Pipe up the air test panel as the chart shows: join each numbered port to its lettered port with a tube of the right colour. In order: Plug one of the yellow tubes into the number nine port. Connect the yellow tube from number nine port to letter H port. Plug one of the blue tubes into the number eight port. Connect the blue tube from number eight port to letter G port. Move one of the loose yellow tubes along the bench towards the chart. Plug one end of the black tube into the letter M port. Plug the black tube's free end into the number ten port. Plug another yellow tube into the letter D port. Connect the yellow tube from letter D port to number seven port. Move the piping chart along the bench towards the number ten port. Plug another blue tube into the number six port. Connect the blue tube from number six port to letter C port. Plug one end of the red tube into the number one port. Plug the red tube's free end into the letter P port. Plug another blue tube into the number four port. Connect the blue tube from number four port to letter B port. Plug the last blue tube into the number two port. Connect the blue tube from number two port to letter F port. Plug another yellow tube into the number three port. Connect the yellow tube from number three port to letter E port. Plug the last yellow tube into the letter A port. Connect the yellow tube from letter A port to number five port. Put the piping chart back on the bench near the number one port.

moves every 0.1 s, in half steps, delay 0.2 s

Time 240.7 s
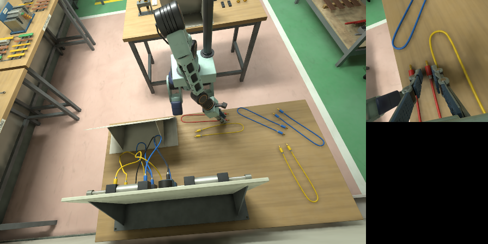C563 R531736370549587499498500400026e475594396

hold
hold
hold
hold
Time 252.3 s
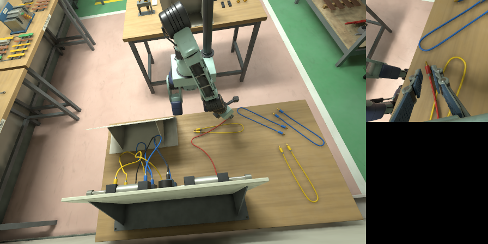C563 R539726371536589527561500421026e479595394

R505534502
R503528501
R500520500
hold
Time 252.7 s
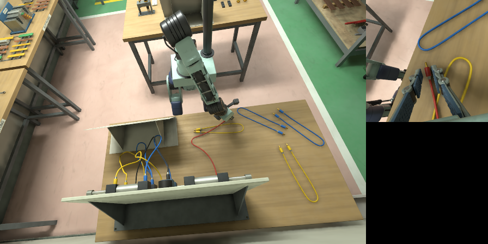C563 R540734372536589529562501421026e480599388

hold
hold
R500500500500500500474
hold
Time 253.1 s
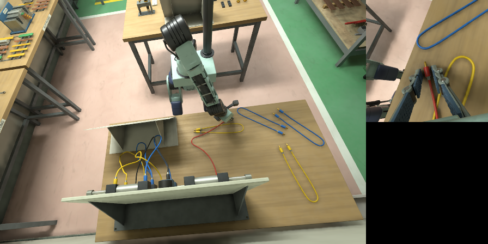C563 R540736372536589529562500421026e480601386

hold
hold
hold
hold
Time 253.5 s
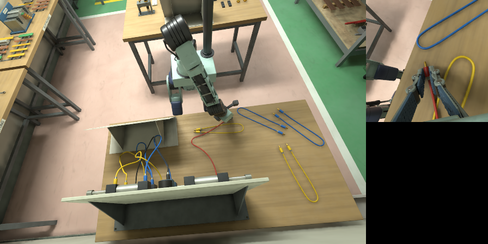C563 R540736372536589529562500421013e480601386

R500492500
R499468498500502500500
R497440491500506500500
R493420479500514500500
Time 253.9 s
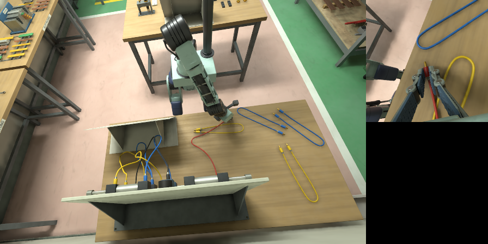C563 R540736372536589528562500421013e480601386

R490414465501524502500
R489422455503532501500
R487434450502536499500
R483444444502540499500
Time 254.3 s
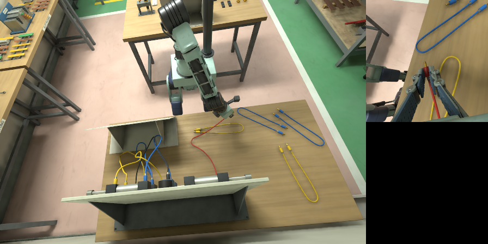C563 R539720368538589524553500415013e479592399

R482452447502538499500
R477454445501538502500
R470454443501540502500
R465454440502538499500
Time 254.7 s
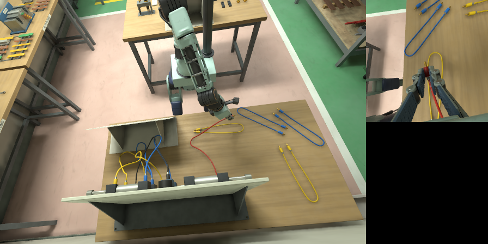C563 R536707357544589513527501404013e478587408

R458454438502538499500
R449450437503538501500
R444450437503538501500
R439450434504538499500
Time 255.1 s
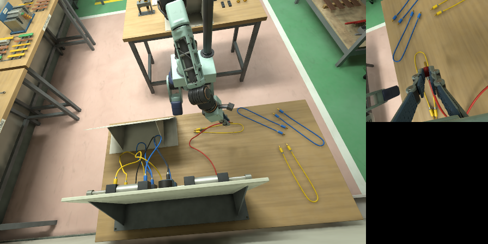C563 R528697344545589501498503400013e477585413

R434448430502540499500
R435446427500538500500
R441446427498538501500
R444446422496538501500
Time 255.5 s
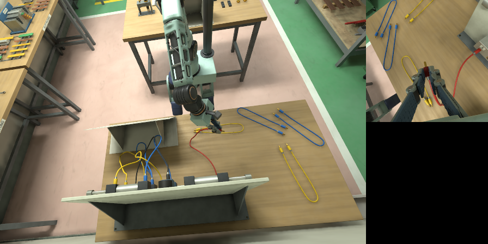C563 R514685330544589490469505405013e476584415

R450446422494538500500
R456446420490538501500
R459454425489536504500
R456468433489538504500
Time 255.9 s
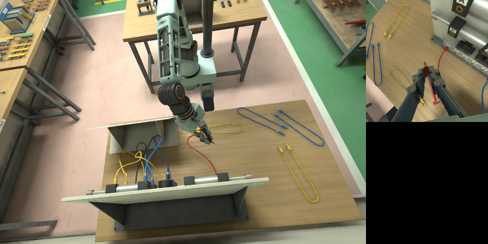C563 R502673313540589476443503418013e475585413

R446488442491538503500
R431506452492538503500
R424524465494538500500
R417540474496540499500
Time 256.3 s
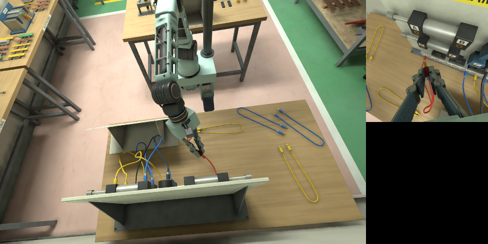C563 R492666298529587460422497437013e475586411

R413548481498538501500
R412556484500538500500
R421558485499536498500
R437558482501534497500
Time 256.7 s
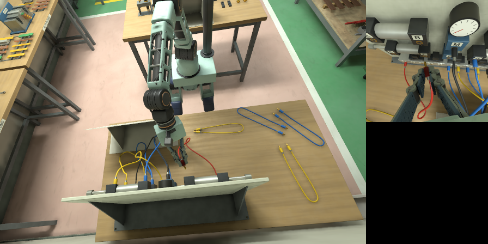C563 R474674292516586451408496462013e474587409

R455554480501530497500
R488542477502520499500
R510530480504512499500
R513516487
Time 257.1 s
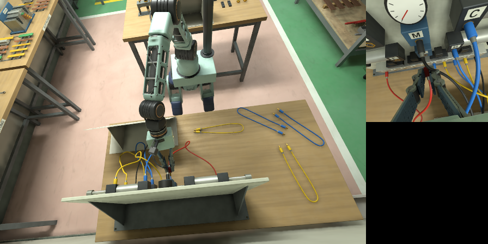C563 R461686288506586449401498486013e472591402

hold
hold
hold
hold
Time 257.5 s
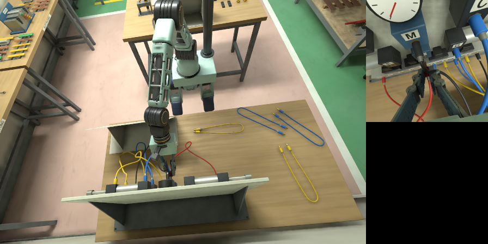C563 R462689285503586450400499492013e474592398

hold
hold
hold
hold
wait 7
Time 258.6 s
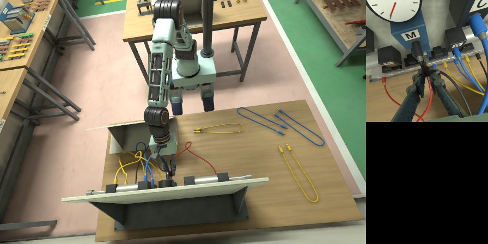C563 R462689285503586450400499491013e474592398

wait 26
R501504491
R503506484
R502506482
R501502485
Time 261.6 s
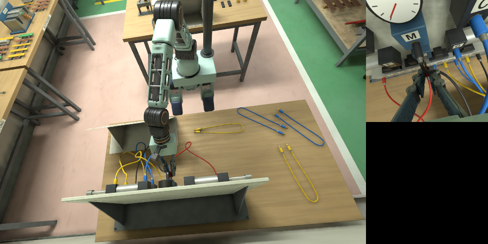C563 R462690284504586450400499491013e474593398

R501502485
R503502484
R504502480
R504500473
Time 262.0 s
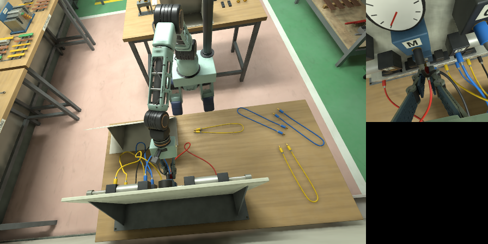C563 R463690281504586450400499492013e474594395

R503498465
R504496463
R504496467
hold
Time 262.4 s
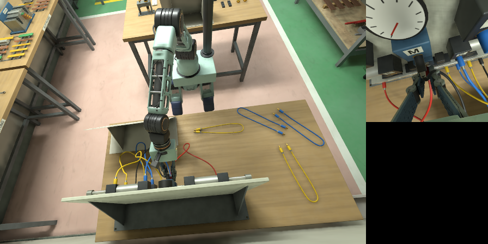C563 R463690279504587451400499492013e474596393

R502500487
R501502497
R501502502
R501502502
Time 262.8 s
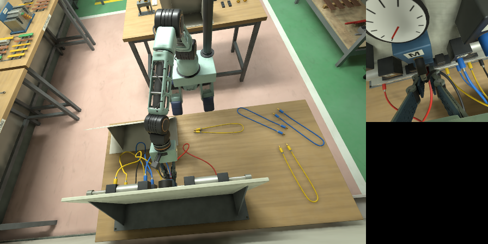C563 R463690278503586449400499492013e474597392

R501502502504498499500
hold
R502502499
hold
